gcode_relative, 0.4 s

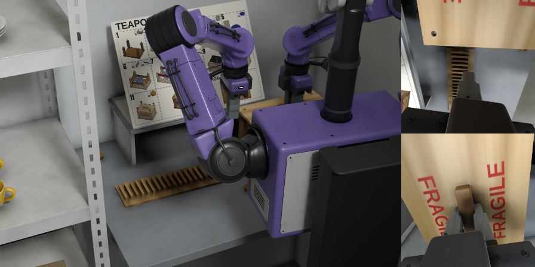R 416 -73 195, 0 0 -100, 99 14 0, 22. L 416 104 210, 0 0 -100, -100 0 0, 0. Base. Camera -1024 628 1133, 80 -24 -54, -28 -96 1

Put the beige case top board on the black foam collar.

T1 G91 G1 X0.1 Y-0.5 Z-20.6 A0.0 B0.0 C0.0 S0.4
